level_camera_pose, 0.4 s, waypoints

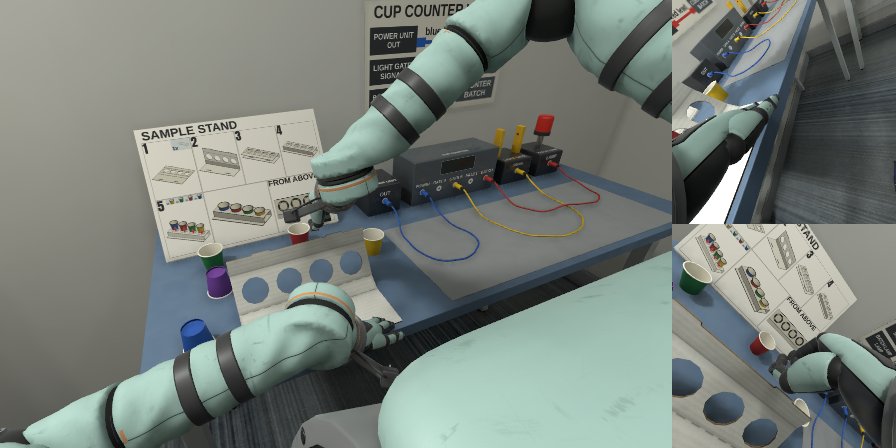R -37 320 514, -1 99 16, -29 -15 94, 0, tips 29 54 86, 17 35 54, 5 34 53. L 37 448 315, 9 99 -8, -40 -4 -91, 25, tips 46 -87 62, 22 -120 81, 4 -129 86. Base. Camera 444, -2 51 86, 100 4 0
R491580379499599516471485594000t500500500i500500500m500500500 L509612329509599492460496409025t500500500i500500500m500500500 B500500500

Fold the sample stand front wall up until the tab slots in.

R497579383503599516476486596000t500500501 L509613328508599488460492409009m498513512
